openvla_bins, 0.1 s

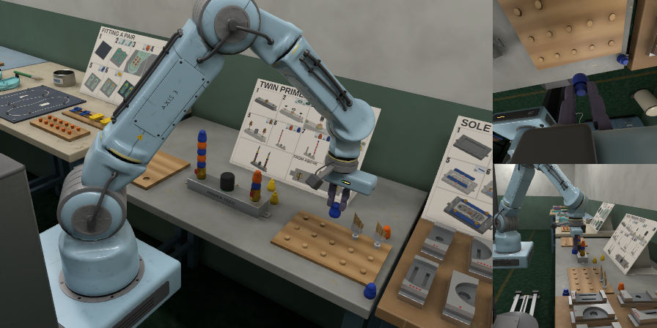R 195 84 919, -7 88 47, 83 31 -46, 17. Base. Camera 662, 7 -88 -47

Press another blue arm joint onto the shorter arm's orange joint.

119 121 137 128 128 128 29 128 128 128
